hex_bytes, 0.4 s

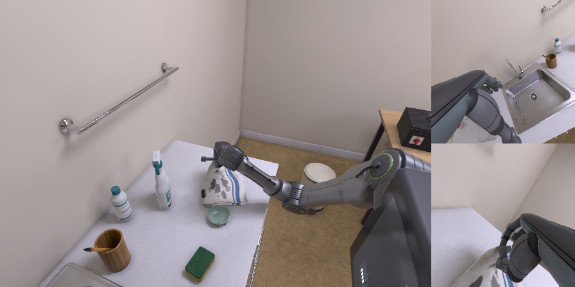R 0 714 831, -16 94 31, 1 -31 95, 0, tips 21 44 127, 25 61 130, 8 53 75, -12 51 67, -26 49 60. L -152 310 -91, 0 100 0, 93 0 -37, 114, tips 18 13 147, 25 -124 148, 5 -124 149, -15 -125 145, -33 -123 122. Camera 822, 0 59 81, 100 1 0

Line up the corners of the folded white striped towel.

9389C1A03A657AC7AFFFF8008008008008008008008008008008008008008008008067FC7FF800800800000800800800800800800800800800800800800800800800
